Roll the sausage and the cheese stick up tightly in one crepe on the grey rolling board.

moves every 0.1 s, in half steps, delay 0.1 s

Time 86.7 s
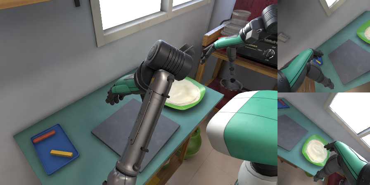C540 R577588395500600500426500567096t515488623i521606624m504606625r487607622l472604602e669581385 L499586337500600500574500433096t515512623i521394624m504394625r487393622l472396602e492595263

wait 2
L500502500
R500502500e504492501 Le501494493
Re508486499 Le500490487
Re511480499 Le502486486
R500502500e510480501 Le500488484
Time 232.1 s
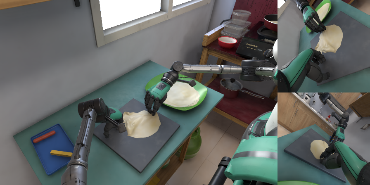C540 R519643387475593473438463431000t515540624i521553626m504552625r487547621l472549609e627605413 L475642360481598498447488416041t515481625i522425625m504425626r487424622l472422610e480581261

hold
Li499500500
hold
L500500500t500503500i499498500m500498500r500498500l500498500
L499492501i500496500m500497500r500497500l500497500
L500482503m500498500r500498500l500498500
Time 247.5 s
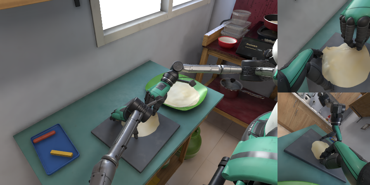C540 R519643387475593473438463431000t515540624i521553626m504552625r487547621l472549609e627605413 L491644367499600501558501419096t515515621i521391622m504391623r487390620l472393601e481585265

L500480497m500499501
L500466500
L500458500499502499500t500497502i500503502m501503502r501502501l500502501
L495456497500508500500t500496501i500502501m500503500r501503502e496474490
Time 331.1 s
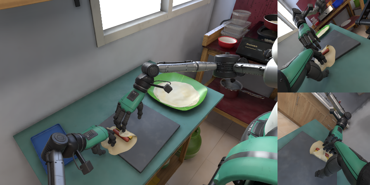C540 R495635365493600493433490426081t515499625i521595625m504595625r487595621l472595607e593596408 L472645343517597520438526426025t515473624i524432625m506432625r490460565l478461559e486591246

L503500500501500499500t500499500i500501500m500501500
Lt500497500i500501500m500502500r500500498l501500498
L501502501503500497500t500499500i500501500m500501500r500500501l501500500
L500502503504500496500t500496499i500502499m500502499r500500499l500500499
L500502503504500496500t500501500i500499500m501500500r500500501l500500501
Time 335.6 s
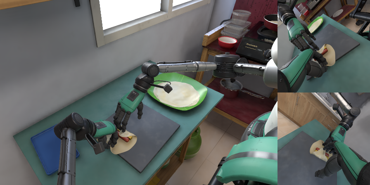C540 R495635365493600493433490426081t515499625i521595625m504595625r487595621l472595607e593596408 L474644345500600500433500426000t515458623i523444625m506444624r490458558l478459553e483587251

L500498497500506500500
L501498499500504500500t500497499
hold
hold
L500500500
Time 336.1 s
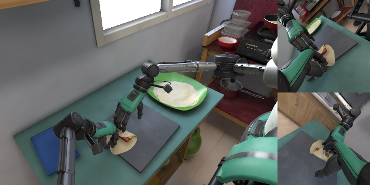C540 R495635365493600493433490426081t515499625i521595625m504595625r487595621l472595607e593596408 L474644344500600500430500428000t515458623i524444625m506444624r490458558l479459552e483587252

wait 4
L499498499506500495500
L499496499510500491500
L497494497512500489500
L499496496511500488500
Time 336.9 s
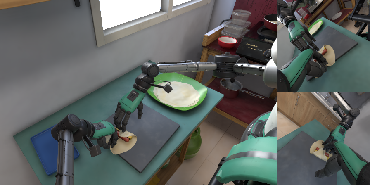C540 R495635365493600493433490426081t515499625i521595625m504595625r487595621l472595607e593596408 L474643344503600503430504428000t515458623i524444625m506444624r490458558l479459552e483588251

L497496497511500488500
L499496499512500489500
L499494499512500489500
L497496497512500489500
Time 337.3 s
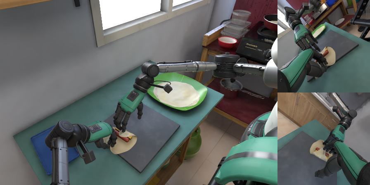C540 R495635365493600493433490426081t515499625i521595625m504595625r487595621l472595607e593596408 L474642344512599512431517429000t515458623i524444625m506444624r490458558l479459552e484589249

L499498499
hold
hold
hold
R499500499i500501500r500501500 L499500499503500497500
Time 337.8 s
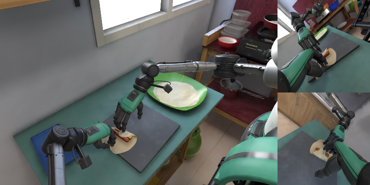C540 R495635365493600493433490426081t515499625i521595625m504595625r487595621l472595607e593596408 L474642344517597517432524431000t515458623i524444625m506444624r490458558l479459552e485590248

R497500497501498499500t500499500i500502500m500501500r500502500l500503499 L499500499507498493500
R497500497501496499500 L497500497512498489500
R496502498501494499500t500498500i500502500m500502500r500502500l500503499 L499500496513498488500
R495502497503494497500 L499500496516496485500
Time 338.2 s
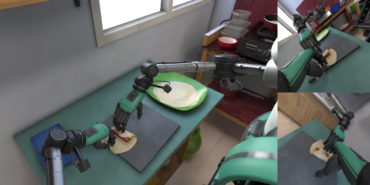C540 R495635365494600493434491425083t515498625i521596625m504596625r487597621l472597606e592596408 L473642344521595522434531431000t515458623i524444625m506444624r490458558l479459552e485591248

R495502497503494497500t500498500i500501500m500502500r500502500l500501499 L497502497518496484500
R495502497504494499500 L497502497519496483500
R495502497t500499500i500501500 L499502496519496483500
R496502498501496499500m500501500l499504498 L499502496518496484500e506510498
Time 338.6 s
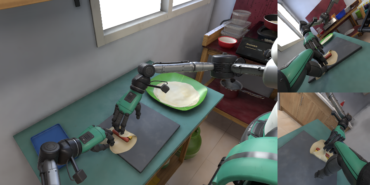C540 R493636364496600495437494422088t515495625i521598625m504598625r487599621l473596607e589595406 L473642344531588535440547435000t515457623i524444625m506444624r490458558l479459552e487594246

R497502500t500499500l499504498 L497502497515496487500
R499502499 L499502499512498489500
R500504497i500501500m500501500r500501500l499504498 L500502497508498491500
R499506499
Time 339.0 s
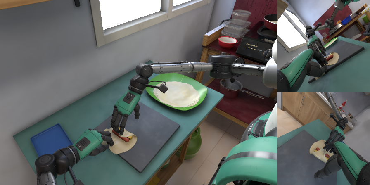C540 R493637364497600496439495421090t515494625i521599625m504599625r487599621l473596606e588595405 L473642344539580545448560439000t515457623i524444625m506444624r490458558l479459552e488597246

R500508500499500501500t500499500m500501500r500502500
R500510500m500501500
R499510499499500501500t500499500i500501500m500502500l500504498
R497510497
